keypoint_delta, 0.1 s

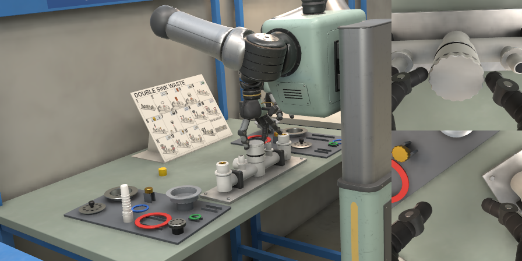R 252 490 2031, 0 100 0, 30 0 -95, 53, tips 0 -36 145, 23 101 131, 0 35 146, -23 103 129. L 151 513 1763, 0 100 0, -73 0 -68, 62, tips 0 41 145, 23 -103 129, 0 -39 146, -23 -101 131. Base. Camera 641, -2 25 97, 100 9 0

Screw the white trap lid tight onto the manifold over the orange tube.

R500500500499500504501500496t500500500i500502498m500500500r500500500 L500502501507501505494501494t500495500i500500500m500505500r500497497 B500500500
